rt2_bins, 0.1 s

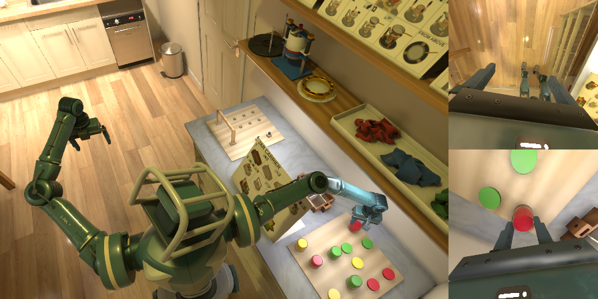R -14 -792 76, -1 0 -100, 58 81 0, 42. L 530 262 418, 0 0 -100, 0 -100 0, 110. Base. Camera -290 -24 1274, 58 -20 -79, -31 -95 1

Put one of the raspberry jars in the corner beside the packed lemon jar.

0 129 128 131 128 128 130 186 128 128 128 128 128 128 0 128 128 128
